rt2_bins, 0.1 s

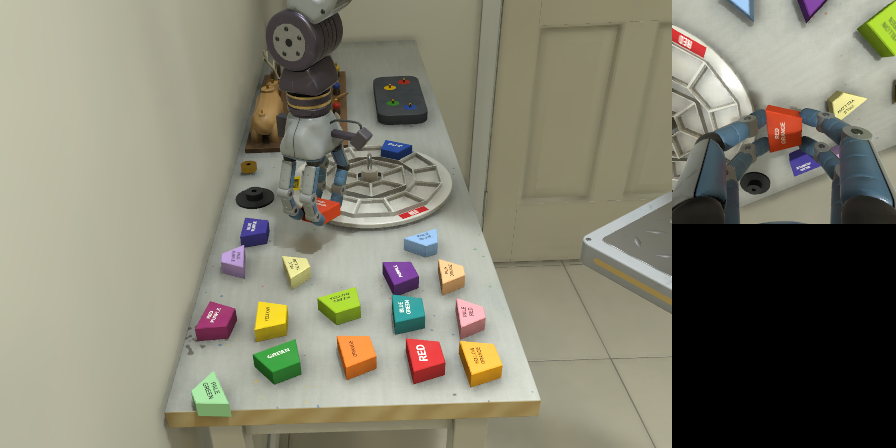R 717 269 66, 0 0 -100, -45 89 0, 33, tips 18 -24 146, 18 25 146, -18 24 146, -18 -23 146. Base. Camera 14 685 550, 71 -45 -54, -56 -83 -5

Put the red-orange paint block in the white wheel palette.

0 128 126 128 128 128 113 219 128 128 128 128 128 128 128 128 128 128 128 128 128 128 128
